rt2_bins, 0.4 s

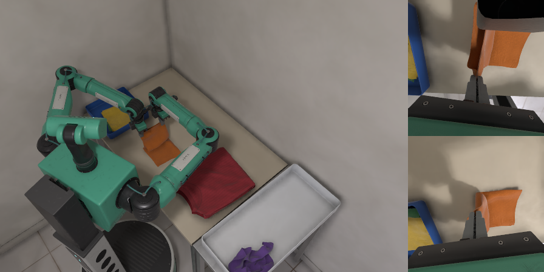R 579 79 142, 0 0 -100, -30 -95 0, 2. L 459 129 134, 0 0 -100, -42 -91 0, 2. Base. Camera -300 -748 1543, 52 33 -79, 53 -85 0

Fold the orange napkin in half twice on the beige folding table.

0 137 152 127 128 127 125 244 136 152 128 128 128 141 255 128 128 128
